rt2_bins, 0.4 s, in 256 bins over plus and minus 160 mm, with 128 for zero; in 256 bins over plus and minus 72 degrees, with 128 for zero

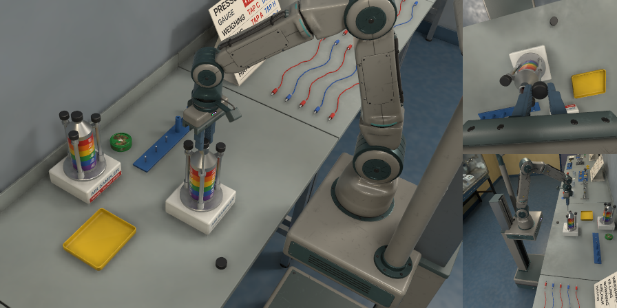R 442 179 322, 0 0 -100, 13 99 0, 25. Base. Camera -51 996 1249, 32 -63 -71, -85 -52 8

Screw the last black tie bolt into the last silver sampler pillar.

0 128 128 106 128 128 128 255 128 128 128
